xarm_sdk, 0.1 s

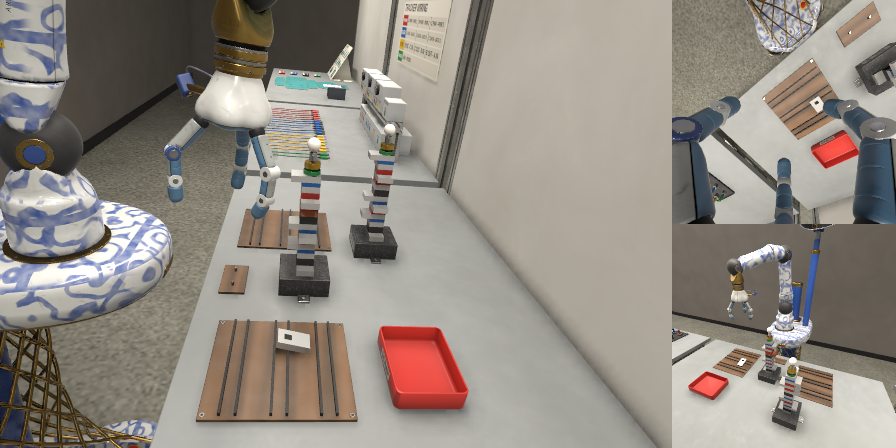R 365 -167 290, -10 -3 -99, 92 37 -11, 98, tips 0 -60 147, 48 28 147, -48 28 147. Base. Camera 441 -706 513, 12 89 -43, 99 -8 10
arm.set_servo_cartesian([364.9, -166.7, 289.5, -173.9, -0.4, 111.8])
arm.set_gripper_position(585)
arm.move_thumb(0.0, -60.2, 147.0)
arm.move_index(47.7, 27.8, 147.0)
arm.move_middle(-47.7, 27.8, 147.0)
base.move(0.0, 0.0, 0.0)

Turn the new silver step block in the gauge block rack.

arm.set_servo_cartesian([391.2, -158.9, 235.3, -172.5, 0.2, 101.3])
arm.set_gripper_position(482)
arm.move_thumb(0.0, -52.3, 147.0)
arm.move_index(38.7, 21.8, 147.0)
arm.move_middle(-38.7, 21.8, 147.0)
base.move(0.2, 0.0, 0.0)
